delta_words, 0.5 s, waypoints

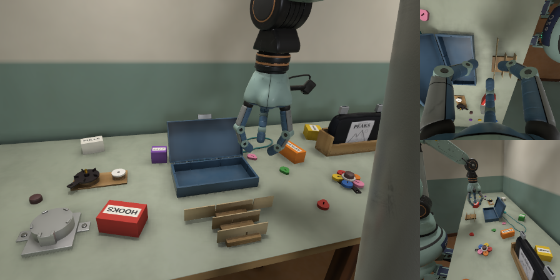R 115 228 455, 1 100 0, -21 0 -98, 39, tips 0 -33 147, 22 13 147, -22 13 147. Base. Camera 386, 2 44 90, 100 -4 0

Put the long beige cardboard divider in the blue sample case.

R left 40 down 60 near 30 ccw 20 close 15t500511500i497498499m503498499 B500500500
